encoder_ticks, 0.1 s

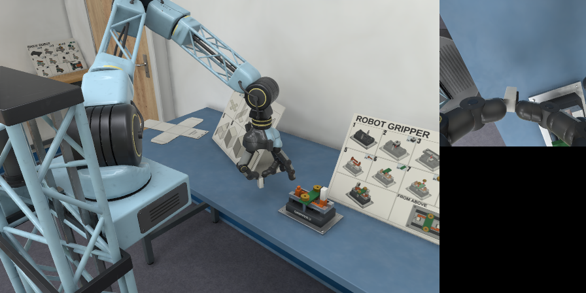R joints -45 60 -67 131 78 55 -45, 522 -76 119, -2 1 -100, 86 -52 -2, 10, tips 0 -20 159, 30 95 176, 0 14 160, -30 95 176. Torso joints 580. Base. Camera -289 -628 717, 67 60 -44, 64 -77 -6
1540,2726,1282,3544,2932,2677,1532,10,0,-20,159,30,95,176,0,14,160,-30,95,176,580,0,0,2048

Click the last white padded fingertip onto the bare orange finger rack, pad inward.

1579,2742,1240,3514,2909,2733,1772,0,0,-8,152,30,94,176,0,-2,150,-30,95,176,580,0,0,2048
